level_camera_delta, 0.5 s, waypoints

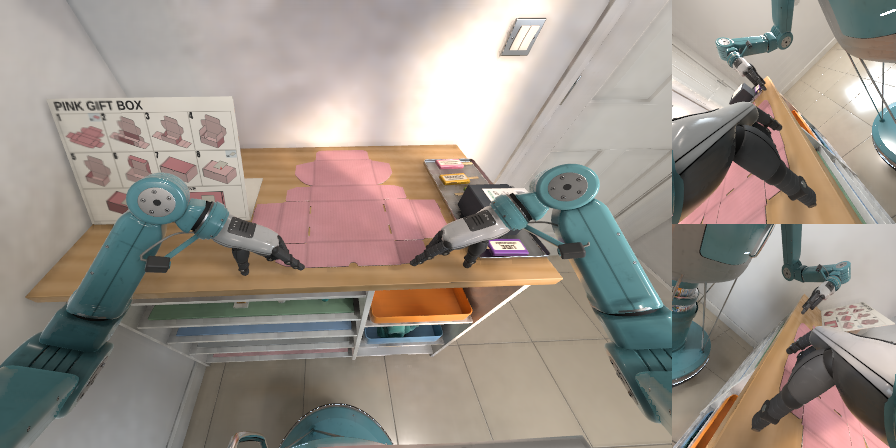R 220 399 254, -12 99 -1, -99 -12 -4, 72, tips 15 -12 123, 15 105 124, 6 44 75. L -129 399 240, 12 99 1, -99 12 -4, 71, tips 15 12 123, 16 -104 124, 6 -44 75. Base. Camera 451, 0 74 67, 100 0 0

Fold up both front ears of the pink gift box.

R499507532500500500479t500514501i500482497m500500500 L497508532500500500481t500486501i500514501m500500500 B500500500
